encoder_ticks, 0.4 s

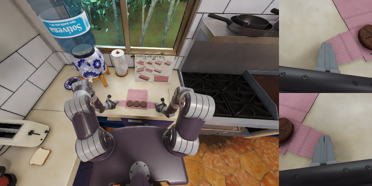R joints 16 36 84 65 143 53 -5, 427 -185 19, 69 29 -67, 40 -92 1, 0. L joints 23 63 34 90 126 52 -7, 471 205 18, 60 -44 -67, -59 -81 1, 0. Torso joints 901. Base. Camera 13 -2 864, 55 -2 -83, -4 -100 0
2234,2462,3007,2785,3677,2647,1994,0,2304,2769,2431,3067,3478,2638,1970,0,901,0,0,2048

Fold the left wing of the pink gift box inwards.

2224,2461,3009,2785,3686,2648,1994,5,2300,2767,2432,3068,3483,2639,1969,0,901,0,0,2048
